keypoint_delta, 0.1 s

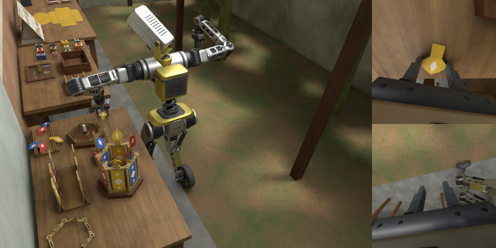R 132 937 2059, 0 100 0, 42 0 -91, 39. L -496 1217 1559, -1 99 17, -99 1 -15, 53. Base. Camera 1233, 3 63 77, 100 -5 0

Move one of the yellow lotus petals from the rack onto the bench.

R500500500 L499500500489500499511500503 B500500500
